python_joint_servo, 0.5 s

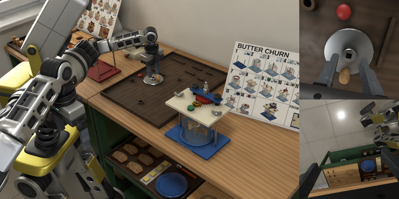R joints 117 56 -69 130 -49 111 -162, 250 -198 332, 0 0 -100, -91 41 0, 110. L joints -49 51 62 101 67 -100 -53, 176 597 51, 0 0 -100, 48 88 0, 38. Torso joints 435. Base. Camera 756 -806 970, -33 75 -58, 93 35 -7
right.servo_j([2.040, 0.984, -1.211, 2.264, -0.847, 1.934, -2.824])
right.gripper.move(0.110)
left.servo_j([-0.863, 0.887, 1.089, 1.767, 1.166, -1.746, -0.923])
left.gripper.move(0.038)
torso.move(0.435)
base.move(0.000, 0.000, 0.000)

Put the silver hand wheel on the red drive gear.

left.servo_j([-0.861, 0.872, 1.060, 1.760, 1.152, -1.715, -0.930])
